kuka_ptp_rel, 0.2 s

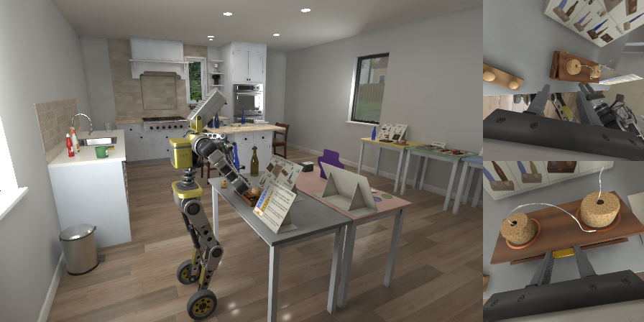R joints 37 15 -77 114 11 -101 -100, 359 3 105, 49 0 -87, 0 -100 0, 40. L joints 47 79 -50 117 106 -65 -148, 388 248 251, 15 -55 -82, 0 -83 55, 50. Torso joints 447. Base. Camera -366 -1578 777, 40 88 -26, 91 -42 0

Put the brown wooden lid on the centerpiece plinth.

R: PTP_REL {A1 -1.90, A2 0.25, A3 -0.73, A4 -0.79, A5 -2.07, A6 1.47, A7 0.16}
R: GRIP(37.5)
L: PTP_REL {A1 -0.05, A2 0.03, A3 -0.02, A4 0.03, A5 -0.02, A6 0.07, A7 -0.02}
